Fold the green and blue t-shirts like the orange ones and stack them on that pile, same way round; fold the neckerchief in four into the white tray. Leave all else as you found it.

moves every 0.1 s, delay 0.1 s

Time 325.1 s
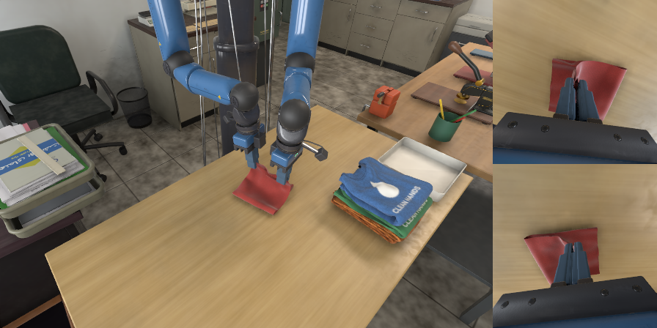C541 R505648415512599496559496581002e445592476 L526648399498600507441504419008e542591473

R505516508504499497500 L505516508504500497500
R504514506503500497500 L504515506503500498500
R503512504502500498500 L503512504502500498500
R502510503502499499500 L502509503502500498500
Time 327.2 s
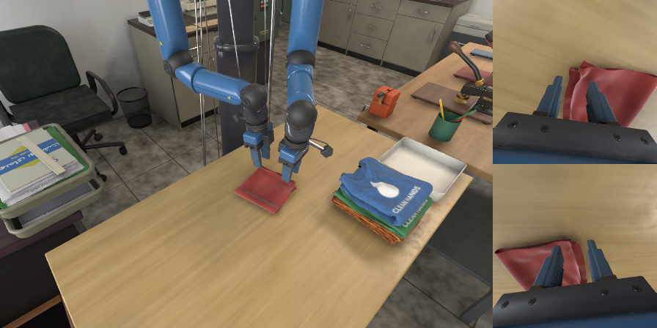C541 R512652425512599496559496581038e444592479 L533652409498600506441504420039e545592484

R493490491496500503500 L493490491496500503500
R496495494 L496495494
hold
R500500500 L500500500
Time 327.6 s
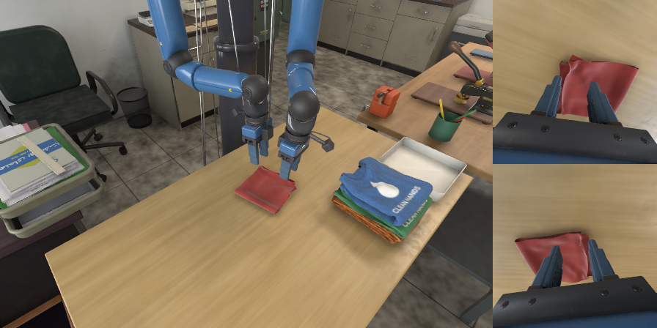C541 R510647422508599490559503580041e444592479 L531648406493600501441497419042e545592485

hold
hold
hold
R495500490500500500503 L494500490500500500503
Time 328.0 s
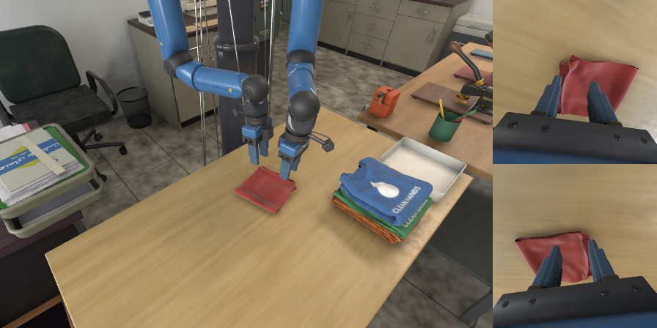C541 R510647422508599490559503580041e444592479 L531648406493600501441497419042e545592485

R489501480500500500496 L489500479500500499495
R485502472 L485502472
R483503468500500501490 L483504469499500500492
R484504470 L483504471499500500500
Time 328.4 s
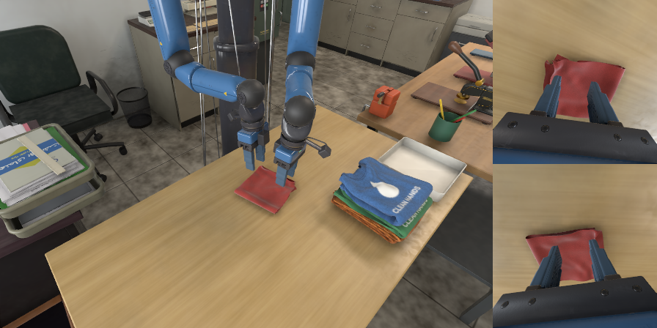C541 R504648412508599490559503580044e446591475 L526648396494600501441497419034e542591473

R485507475501500501488 L485506474499500499500
R486511478 L486510478500500499500
R487515482502500500500 L487515482501500499500
R490518487 L490518487502500499500
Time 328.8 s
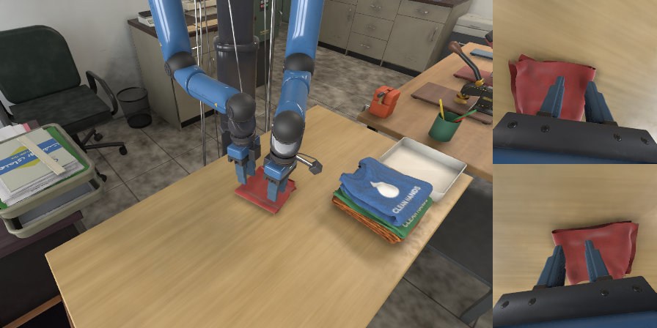C541 R498651402507599492559503581032e447591471 L519652386495600500441498419034e540589464

R494518492502500500500 L494518492501500499503
R497515497 L498515496500500499500
R499512499 L500512499
R500509501 L500508500
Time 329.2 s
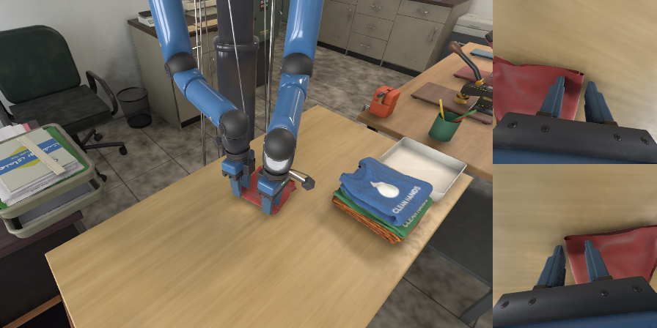C541 R495659398507600495559500581032e448590468 L516660382497600503441500419034e538587457

R500505501 L500505501500500500495
R500503500
L500504501
L500504501500500501505
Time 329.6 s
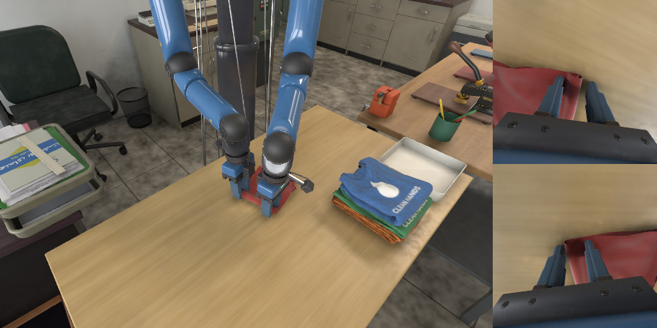C541 R495661398507600495559500581032e449590467 L516661382498600502441500419037e537586456

L500504500500500501514
hold
hold
R501503501500500500493 L500504502500500501490
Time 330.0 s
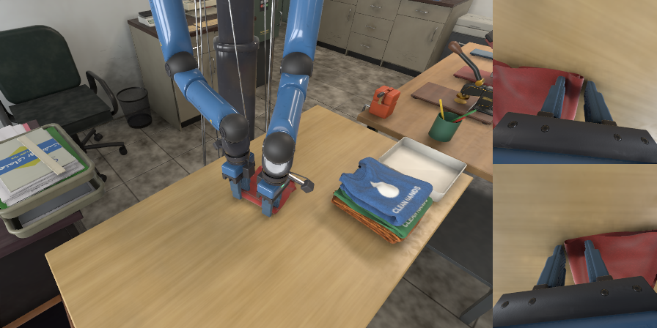C541 R495661398507600495559500581032e449590467 L516661382498600502441501419036e537586456

R501503502500500500487 L502504504500500501473
R502502503 L503504504
R502502503499500500489 L503504505500500501467
R501503503 L502504504
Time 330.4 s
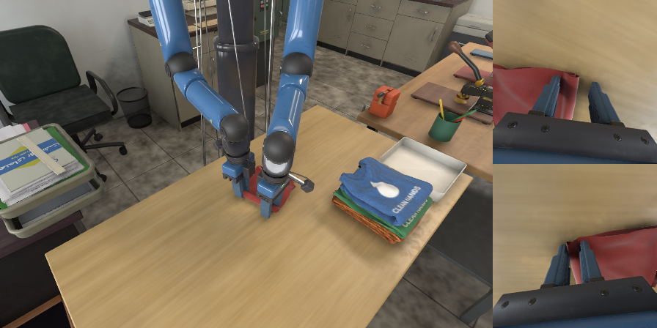C541 R496661399507600495559500581019e449590467 L517661382498600502441500420042e537587457

R501503502500500500493 L501504502500500501480
R501503502501500500493 L501505502
R501503502 L502505503501500500495
R502503503 L503505504501500500495
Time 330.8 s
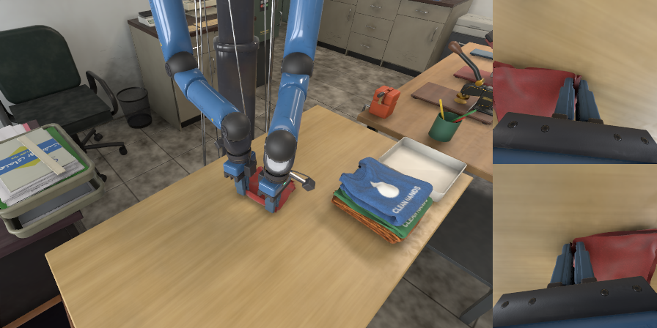C541 R496661400507600495559500581008e448590468 L517661383497600502441500419010e538587458

R502503503 L503504504
hold
R500503502
hold
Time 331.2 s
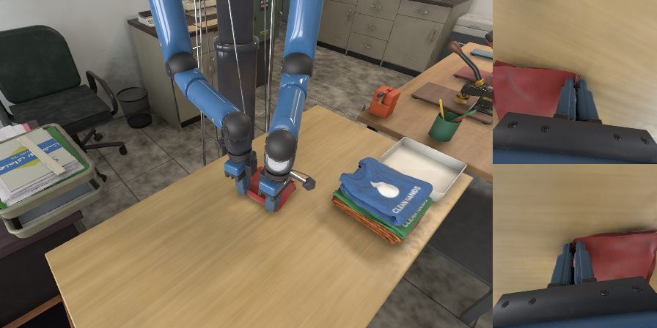C541 R497661400507600495559500581008e448590468 L518661384497600502441500420007e538588459

hold
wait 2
R500497502499501501500 L502499503500500501500
R500490503498501501500 L502492504499500502500
R502482502497500501500 L502483503498500503500
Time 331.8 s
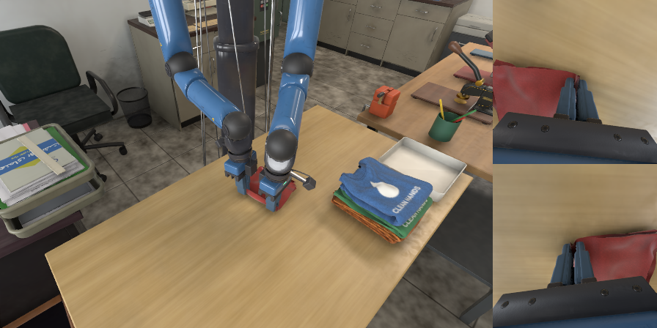C541 R497661401507600494559501580008e448590469 L518661384497600502441500420007e538588460

R503477503497500501500 L503477504498500503500
R503475505496500502500 L504475505498500503500
R504473506496500502500 L504473506497499503500
R506472507496500503500 L505472508496499503500
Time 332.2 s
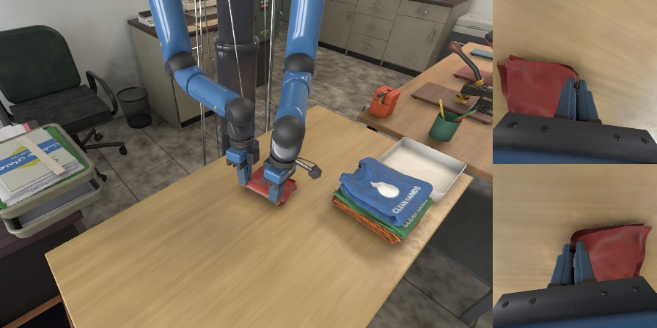C541 R498651402505599489559506580008e447591472 L519652386492600499441494420007e540589465

R506471508496500503500 L506471508496499503500
R504469507495500503500 L505469507495499504500
R501468504495500504500 L502468505495499504500
R499465501494499505500 L500465503495498504500
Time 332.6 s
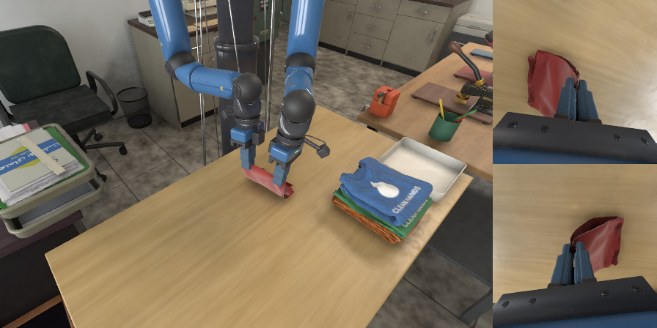C541 R500638405501598482559514579008e447591474 L522638389487599491443485419007e543591472

R498462498493498505500 L498462501494497506500
R497465497493498505500 L498465500493496506500
R496469496493498505500 L499469499493496505500
R497475495495497504500 L499475497495496504500
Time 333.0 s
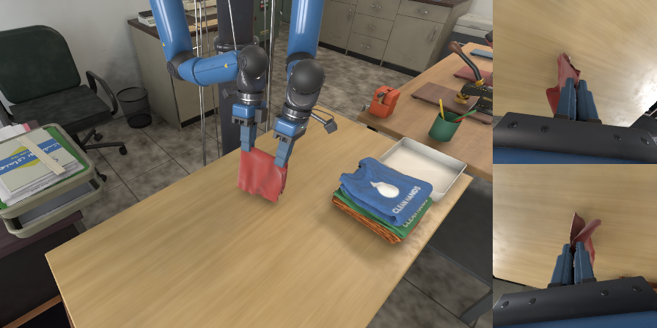C541 R499622405494596472556527579008e448591474 L521622390480596481448473419007e544592476

R497480493496497503500 L498480495497496503500
R496482489497497502500 L498482491497496502500
R495483485497497502500 L498483487497496501500
R495484481497497502500 L497484484497496501500
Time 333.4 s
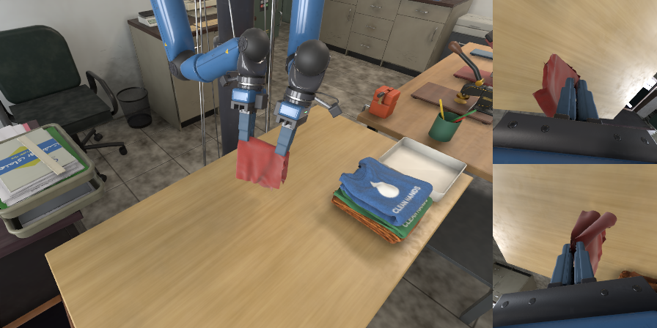C541 R498611401491593465550535579008e451590471 L521611387477593473455465418007e543591473

R496484478497497502500 L497484481497496502500
R495485475497496502495 L497485477496496502500
R494485471496496502500 L496486474496496501500
R494486468496497502500 L495486471497496501500
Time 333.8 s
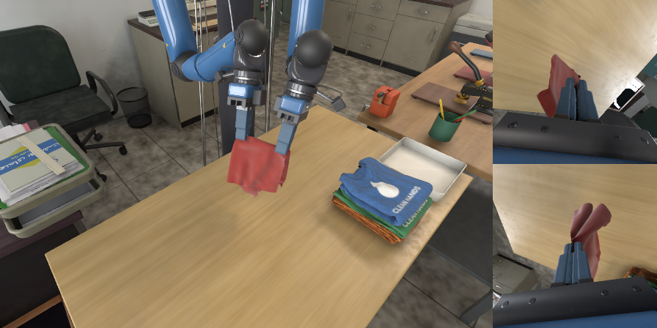C541 R496605392490591461545539580003e454589467 L519605379476592467461460417007e542590468

R494488465497497502500 L495487468497496502500
R493489461497496502500 L494489465496496502500
R493489458497496502500 L494490462496496501500
R493490455496497502500 L494490459497496501500
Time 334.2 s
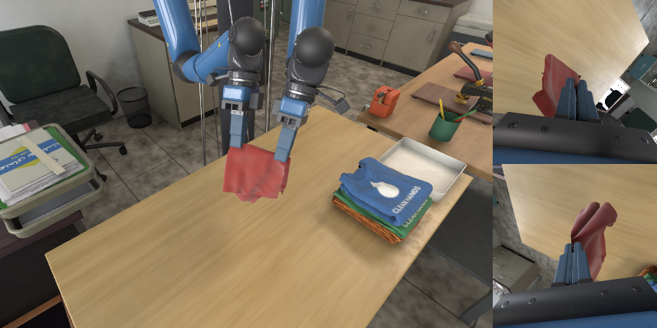C541 R493599376490589456539544580002e457586458 L517600365476589461467455417007e541587456

R492491453496497502500 L494491456497496502500
R491492450496496502500 L493493453496496502500
R491494447496496502500 L493494451496496501500
R492496448497497502500 L493495452496496501500
